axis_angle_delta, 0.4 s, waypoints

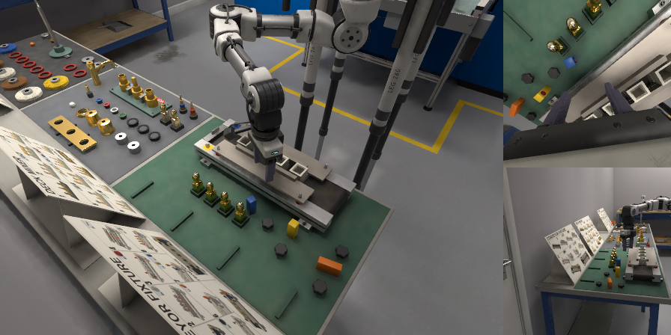R 672 15 136, 0 0 -100, -50 -87 0, 64. Base. Camera 1120 324 715, -54 -42 -73, -61 79 0

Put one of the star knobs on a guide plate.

position: 1.2 1.3 0.1; rotation: 0.00 0.00 1.00 21.4
base: 0.0 0.0 0.0
